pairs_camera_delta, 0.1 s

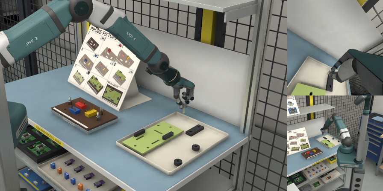R 154 36 1469, 5 89 46, 88 -26 40, 0, tips 15 37 124, 16 55 125, 7 44 65. Base. Camera 1608, 1 -91 -42

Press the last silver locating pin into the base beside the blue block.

position x=-56 y=-5 z=+11 rotation rx=-0.4 ry=-3.4 rz=-1.0 thumb thumb_x=+1 thumb_y=+6 thumb_z=-2 index index_x=+1 index_y=-7 index_z=-2 middle middle_x=+0 middle_y=+0 middle_z=-2 | base forward=+0 left=+0 turn_left=+0.0
